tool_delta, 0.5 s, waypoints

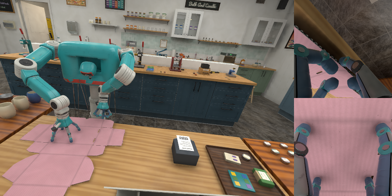R -436 573 635, 1 100 0, -73 0 68, 126, tips 0 -73 123, 73 0 123, 0 73 123, -73 0 123. L -274 567 811, 1 93 -37, -4 37 93, 6, tips 0 0 123, 19 0 91, 0 -19 91, -19 0 91. Base. Camera 1387, 4 41 91, 100 -9 0

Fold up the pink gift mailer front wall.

R499501507500500499500t500500500i499500501m500498500r500500500 L506494498500500500494t500494496i500500500m500500500r500500500 B500500500
